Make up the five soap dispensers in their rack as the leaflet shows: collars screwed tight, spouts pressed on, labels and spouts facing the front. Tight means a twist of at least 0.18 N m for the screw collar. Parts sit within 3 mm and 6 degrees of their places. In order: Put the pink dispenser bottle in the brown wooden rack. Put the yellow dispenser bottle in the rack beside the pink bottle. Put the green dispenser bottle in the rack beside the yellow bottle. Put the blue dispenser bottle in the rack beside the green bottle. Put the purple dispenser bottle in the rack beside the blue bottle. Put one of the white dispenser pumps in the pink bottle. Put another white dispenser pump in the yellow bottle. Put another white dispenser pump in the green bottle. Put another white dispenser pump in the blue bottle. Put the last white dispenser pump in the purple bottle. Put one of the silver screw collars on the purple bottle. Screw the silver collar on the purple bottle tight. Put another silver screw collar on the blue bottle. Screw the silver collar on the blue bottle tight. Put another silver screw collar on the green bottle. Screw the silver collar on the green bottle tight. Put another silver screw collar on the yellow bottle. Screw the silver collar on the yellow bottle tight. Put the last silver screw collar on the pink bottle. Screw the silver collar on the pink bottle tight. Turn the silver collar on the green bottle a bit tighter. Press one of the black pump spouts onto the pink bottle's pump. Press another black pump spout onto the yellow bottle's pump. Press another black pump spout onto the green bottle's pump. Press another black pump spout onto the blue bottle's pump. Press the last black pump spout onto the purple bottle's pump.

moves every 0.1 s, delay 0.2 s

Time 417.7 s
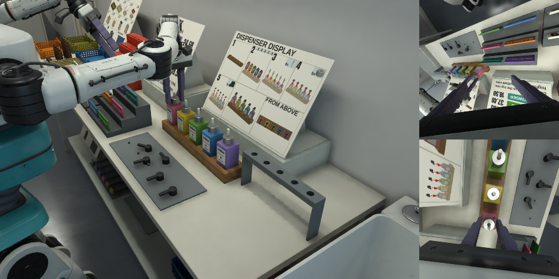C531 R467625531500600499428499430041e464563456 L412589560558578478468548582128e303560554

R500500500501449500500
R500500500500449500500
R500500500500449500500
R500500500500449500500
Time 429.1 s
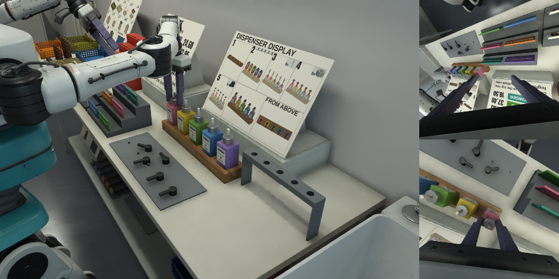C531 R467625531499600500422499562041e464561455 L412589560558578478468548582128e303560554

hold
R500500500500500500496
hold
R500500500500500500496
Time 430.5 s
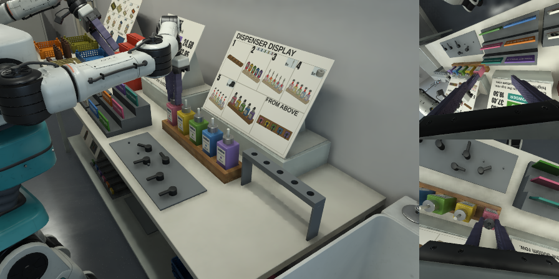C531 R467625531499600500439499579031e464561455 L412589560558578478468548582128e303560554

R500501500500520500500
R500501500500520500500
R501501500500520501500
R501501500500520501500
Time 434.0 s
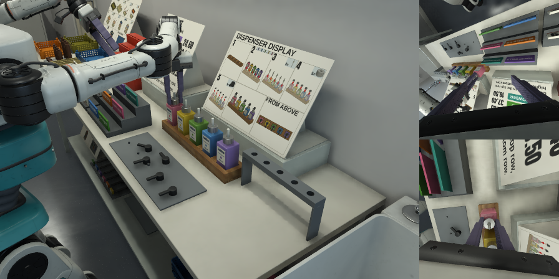C531 R467625530500600501595499530031e464562455 L412589560558578478468548582128e303560554

R500500500500506500500
R500500500500506500500
R500500500500506500500
R500500500500505500500
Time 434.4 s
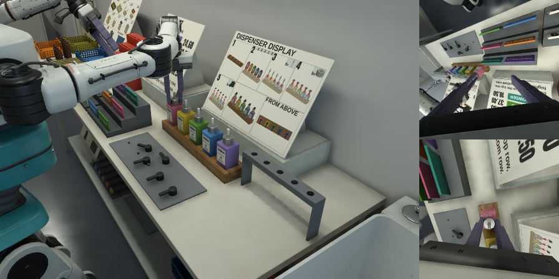C531 R467625530500600501597500523031e464562455 L412589560558578478468548582128e303560554

R500500500500503500500
R500500500500502500500
R500500500500502500500
R500500500500503500500
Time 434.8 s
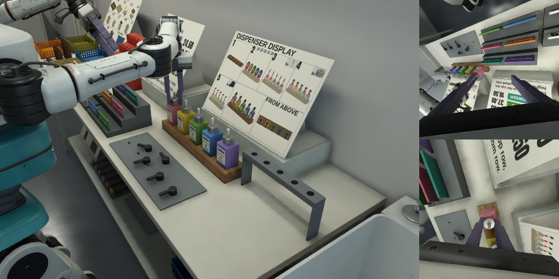C531 R467625530500600501598499517030e464562455 L412589560558578478468548582128e303560554

R500500500500503500500
R500500500500504500500
R500500500500505500500
R500500500500506500500
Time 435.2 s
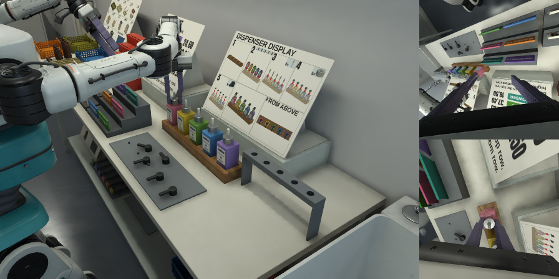C531 R467625530500600501599499513030e464562455 L412589560558578478468548582128e303560554

R500500500500506500500
R500500500500505500500
R500500500500505500500
R500500500500506500500
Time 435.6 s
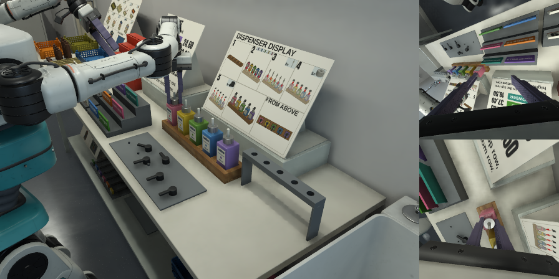C531 R467625530500600501600499505029e464562455 L412589560558578478468548582128e303560554

R500500500500507500500
R500500500500505500500
R500500500500498500500
hold
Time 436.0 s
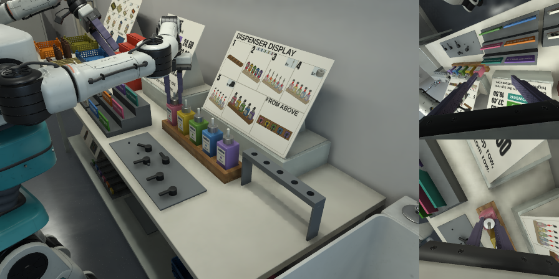C531 R467625530501600501600499498029e464562455 L412589560558578478468548582128e303560554

hold
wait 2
R500500500500501500500
hold
R500500500500501500500
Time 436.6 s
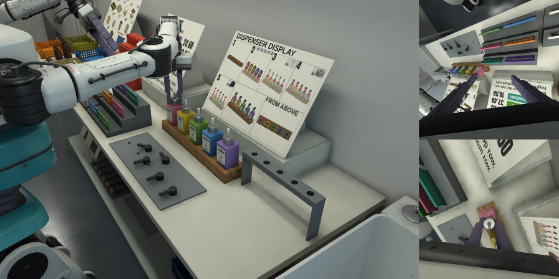C531 R467625530501600501600499500029e464562455 L412589560558578478468548582128e303560554

hold
hold
hold
R500500500500501500500
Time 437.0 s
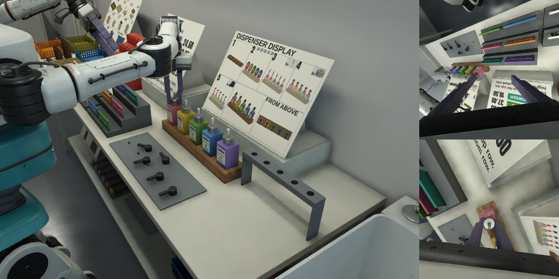C531 R467625530501600501600499499029e464562455 L412589560558578478468548582128e303560554

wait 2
R500500500500501500500
hold
R500500500500502500500
hold
R500500500500501500500
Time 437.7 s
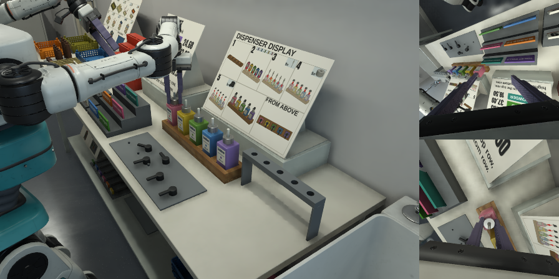C531 R467625530501600501600499498029e464562455 L412589560558578478468548582128e303560554

hold
hold
R500500500500501500500
R500500500500502500500
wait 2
R500500500500501500517
hold
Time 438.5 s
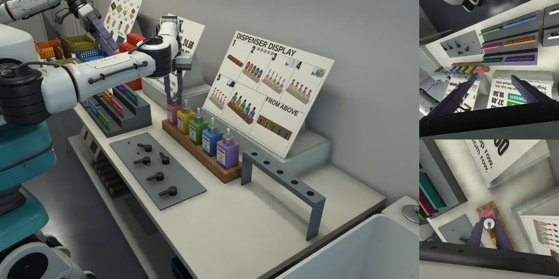C531 R467625530501600501600499497029e464562455 L412589560558578478468548582128e303560554

hold
hold
hold
hold
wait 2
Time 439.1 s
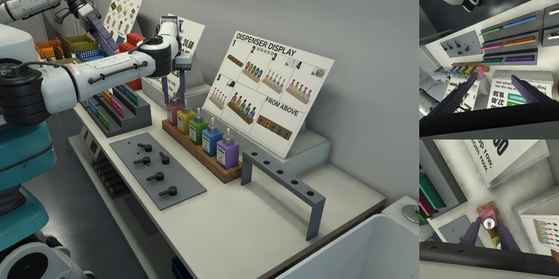C531 R467625530501600501600499496046e464562455 L412589560558578478468548582128e303560554

R500493500
R500485500
R500476500
R499471498500499500503
R493478490500493500500
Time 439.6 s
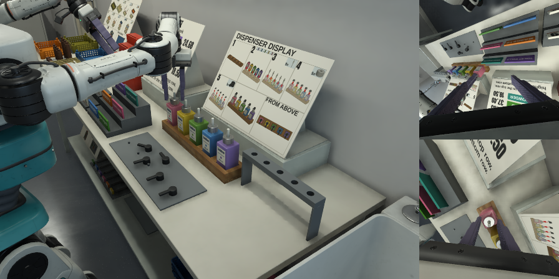C531 R467619530501600501600499496046e464559455 L412589560558578478468548582128e303560554

R487489482499486500496
R485497478499484500500
R484501477500483500492
R485504477500483501500
